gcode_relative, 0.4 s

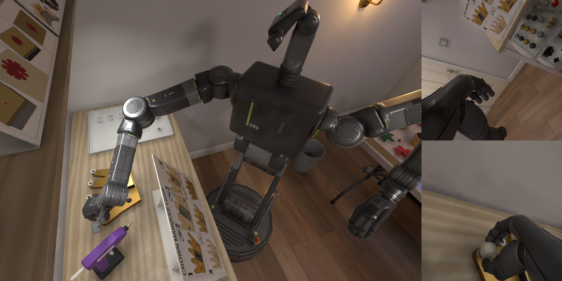R 568 -400 58, 0 0 -100, 42 -91 0, 27, tips 13 26 124, 24 68 125, 6 68 125, -10 43 56, -22 42 51. L 114 435 162, 35 27 -89, -77 63 -11, 60, tips 15 -9 124, 21 -84 125, 4 -84 125, -12 -85 122, -27 -84 111. Base. Camera 632 90 896, -58 -31 -75, -53 85 5

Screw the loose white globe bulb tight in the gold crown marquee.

T1 G91 G1 X-0.2 Y0.0 Z0.0 A-0.1 B-0.1 C-3.2 S12.2
T2 G91 G1 X0.3 Y0.1 Z-0.1
